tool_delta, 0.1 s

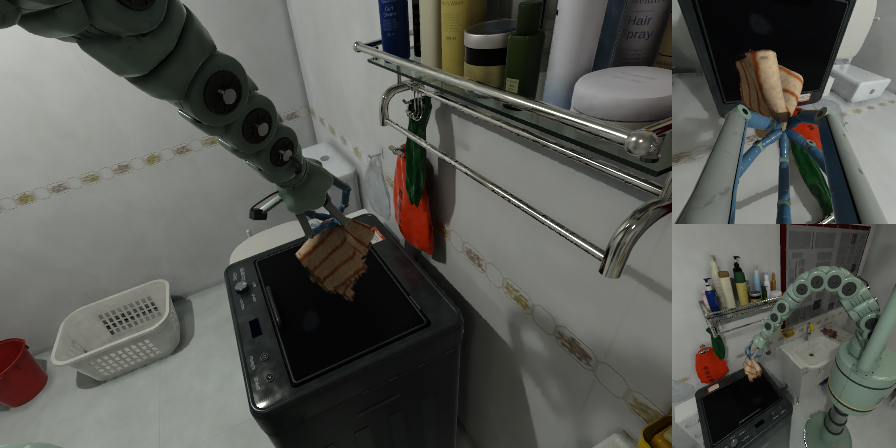R -78 429 596, 19 85 50, 47 -52 71, 2, tips 0 -12 189, 11 -3 189, 3 5 186, -2 3 186, -5 -2 187. Camera 1612, -10 59 80, 98 17 0

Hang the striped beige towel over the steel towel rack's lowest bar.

R495512481492498514537t500530484i460513476m479472480r520473481l534511480
